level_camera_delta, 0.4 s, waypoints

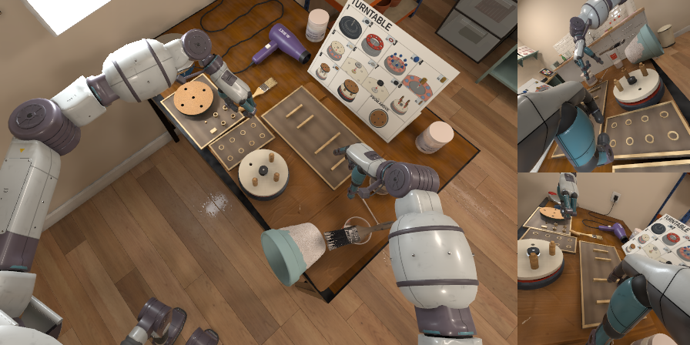R 252 828 298, -17 99 -4, -21 0 98, 85, tips 21 -14 152, 21 130 153, 9 54 93. L -67 838 519, 17 98 -10, -84 19 51, 10, tips 24 -37 134, 26 -80 135, 9 -54 93. Base. Camera 1695, -1 94 34, 100 1 0

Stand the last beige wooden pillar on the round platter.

R500500500t500500501i500500500m500500500 L499510532521528501503t500502500i499498500m500500500 B500500500
